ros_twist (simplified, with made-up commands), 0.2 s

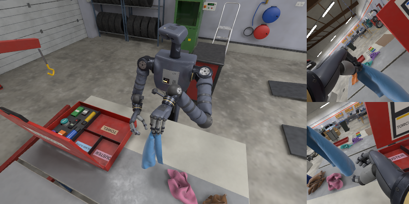R 528 -43 241, 37 78 -51, 90 -43 0, 41, tips 15 19 124, 21 75 125, 4 75 125, -13 75 122, -28 77 109. L 628 75 423, 50 0 -86, -85 20 -49, 0, tips 13 -42 125, 22 -47 124, 3 -53 129, -13 -47 122, -27 -49 109. Base. Camera 1011 228 982, -69 -28 -67, -38 92 1

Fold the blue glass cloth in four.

right_twist: {linear: {x: 0.000, y: 0.005, z: 0.001}, angular: {x: 0.01, y: -0.01, z: 0.00}}
right_gripper: {position: 0.040}
right_thumb: {thumb_x: -0.001, thumb_y: 0.006, thumb_z: 0.000}
right_index: {index_x: 0.000, index_y: 0.000, index_z: 0.000}
right_middle: {middle_x: 0.000, middle_y: 0.000, middle_z: 0.000}
right_ring: {ring_x: 0.000, ring_y: 0.000, ring_z: 0.000}
right_little: {little_x: 0.000, little_y: 0.000, little_z: 0.000}
left_twist: {linear: {x: 0.005, y: 0.000, z: -0.001}, angular: {x: -0.06, y: -0.02, z: 0.09}}
left_gripper: {position: 0.001}
left_thumb: {thumb_x: 0.000, thumb_y: 0.000, thumb_z: 0.000}
left_index: {index_x: 0.000, index_y: 0.000, index_z: 0.000}
left_middle: {middle_x: 0.000, middle_y: 0.000, middle_z: 0.000}
left_ring: {ring_x: 0.000, ring_y: 0.000, ring_z: 0.000}
left_little: {little_x: 0.000, little_y: 0.000, little_z: 0.000}
cmd_vel: {linear: {x: 0.000, y: 0.000}, angular: {z: 0.00}}
